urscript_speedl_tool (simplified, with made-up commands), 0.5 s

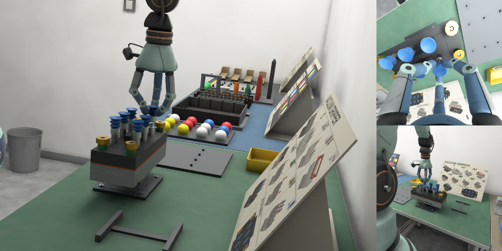R -59 228 1033, -1 100 0, 91 0 41, 16, tips 0 -15 146, 15 8 146, -14 9 145. Base. Camera 401, 3 24 97, 99 -10 0

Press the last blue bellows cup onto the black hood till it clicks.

speedl(in_tool([0.001, -0.003, 0.009, 0.00, 0.00, 0.00]), a=5)
rq_move(251)
set_thumb([0.000, 0.000, 0.000])
set_index([0.000, 0.000, 0.000])
set_middle([-0.001, -0.003, 0.000])
set_base([0.000, 0.000, 0.000])
